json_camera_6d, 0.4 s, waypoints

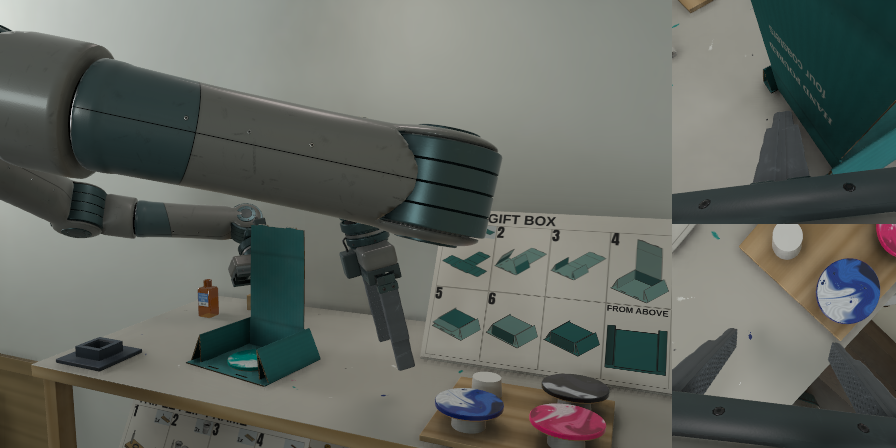R 87 183 948, 24 95 18, 15 15 -98, 112. L -102 203 1240, 36 79 -50, -86 8 -50, 0. Base. Camera 421, -1 -99 -15
{"right": {"position": [0.087, 0.183, 0.948], "rotation": [0.959, -0.263, 0.108, 0.150, 0.146, -0.978], "gripper": 0.112}, "left": {"position": [-0.102, 0.203, 1.240], "rotation": [0.355, -0.613, -0.706, -0.861, 0.080, -0.502], "gripper": 0.000}, "base": [0.000, 0.000, 0.000]}

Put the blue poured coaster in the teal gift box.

{"right": {"position": [0.179, 0.200, 0.880], "rotation": [0.966, -0.255, 0.038, 0.075, 0.140, -0.987], "gripper": 0.112}, "left": {"position": [-0.102, 0.203, 1.240], "rotation": [0.352, -0.614, -0.706, -0.864, 0.076, -0.497], "gripper": 0.000}, "base": [0.000, 0.000, 0.000]}
